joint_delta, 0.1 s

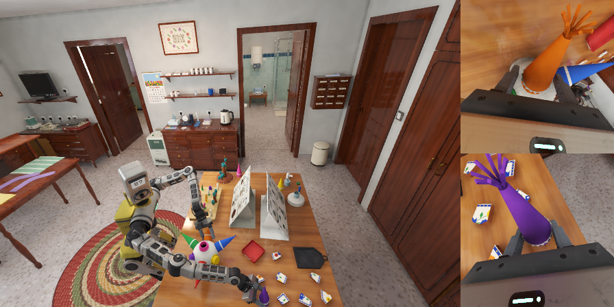R joints 85 40 -104 30 -94 34 23, 702 -528 31, 66 -29 -69, -40 -92 0, 52. L joints 108 4 -109 93 -89 35 156, 435 -171 93, 23 -59 -78, 82 -31 48, 70. Torso joints 301. Base. Camera 542 -973 1176, 8 86 -51, 99 -12 -6

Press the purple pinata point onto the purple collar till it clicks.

R548538495561489542480490 L501502501502500500500510 B500500500
